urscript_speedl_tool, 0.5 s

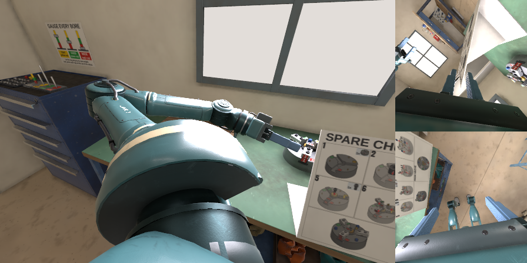R 452 154 -81, 0 100 0, 18 0 -98, 110. L 248 260 323, 87 24 -43, 27 49 83, 24. Base. Head 80 34. Camera 486, 0 56 83, 100 0 0

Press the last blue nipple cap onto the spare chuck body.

speedl(in_tool([0.000, 0.000, 0.000, 0.00, 0.00, 0.00]), a=5) # right
rq_move(0) # right
speedl(in_tool([0.009, 0.001, 0.002, -0.02, -0.04, -0.01]), a=5) # left
rq_move(200) # left
set_base([0.000, 0.000, 0.000])
set_head([0.00, 0.00])
